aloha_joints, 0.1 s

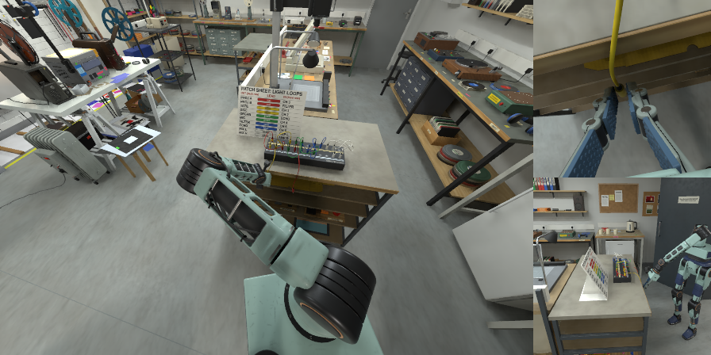R joints -44 80 -43 95 -66 -17 128, 634 27 782, 46 -22 -86, -36 -93 4, 16. Torso joints 461. Base. Camera -4 123 1594, 64 -10 -76, -16 -99 0
[-0.762, 1.395, -0.757, 1.663, -1.156, -0.291, 2.229, 0.11, 0.461, 0.000, 0.000, 0.000]

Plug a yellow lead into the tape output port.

[-0.761, 1.394, -0.757, 1.663, -1.156, -0.291, 2.229, 0.00, 0.461, 0.000, 0.000, 0.000]
